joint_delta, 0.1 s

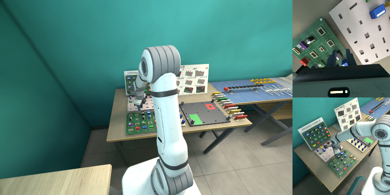R joints -2 25 114 0 41 -49, 532 19 872, -1 0 -100, 78 -63 -1, 28. Torso joints 431. Camera 4 126 1470, 71 -21 -67, -29 -96 0

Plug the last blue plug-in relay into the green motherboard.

R498567382498547769503
